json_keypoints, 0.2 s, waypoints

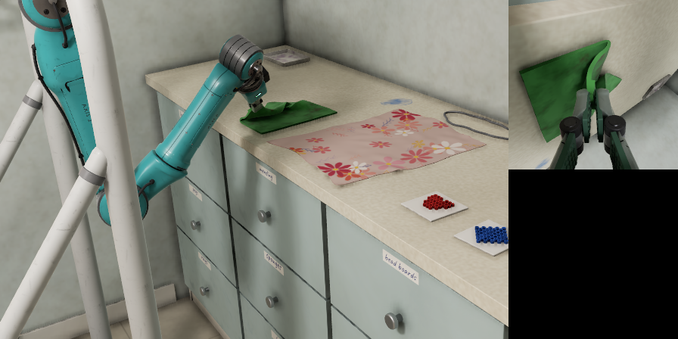R 731 62 67, 39 62 -69, -21 78 59, 4. Camera 34 -1389 600, 39 83 -40, 89 -46 -9
{"arm": {"points": [684.7, -12.3, 149.0, 733.6, 52.4, 59.8, 728.7, 71.1, 73.8]}}

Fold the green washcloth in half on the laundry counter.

{"arm": {"points": [685.2, -28.5, 116.1, 732.1, 43.8, 31.9, 727.6, 58.6, 44.6]}}
